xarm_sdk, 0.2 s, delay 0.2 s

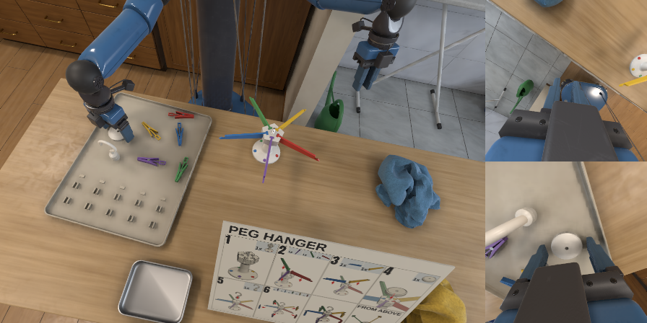R 342 -405 842, 0 1 -100, -71 -71 0, 78. L 415 320 992, 25 0 -97, 0 -100 0, 24. Camera 852 -205 1556, -41 19 -89, 24 97 9
right.set_servo_cartesian([341.7, -404.9, 841.8, -180.0, 0.4, -44.9])
right.set_gripper_position(703)
left.set_servo_cartesian([415.3, 319.6, 991.7, -179.9, -14.3, -0.2])
left.set_gripper_position(215)

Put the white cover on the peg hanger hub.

right.set_servo_cartesian([341.9, -405.1, 837.8, -179.7, -0.1, -44.9])
right.set_gripper_position(342)
left.set_servo_cartesian([415.2, 319.7, 991.6, -179.9, -14.3, -0.2])
